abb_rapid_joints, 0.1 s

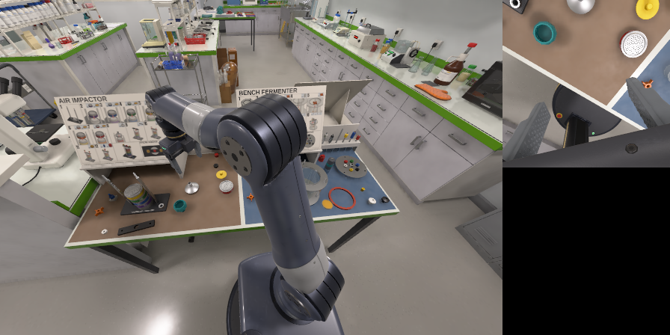R joints -40 33 63 0 84 -10, 448 322 312, 0 0 -100, 77 -64 0, 86. Torso joints 528. Base. Head -6 49. Camera 18 145 751, 65 -7 -75, -11 -99 0
MoveAbsJ [-39.7,33.4,63.2,0.0,83.7,-10.3], vmax, fine, tool0;
g_MoveTo 85.7;
Set_torso [528.1];
Set_base [0.0,0.0,0.0];
Set_head [-6.1,49.0];

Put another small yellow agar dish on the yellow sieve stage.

MoveAbsJ [-39.7,33.4,63.2,-0.1,83.7,-10.3], vmax, fine, tool0;
Set_base [-2.7,-33.9,0.1];
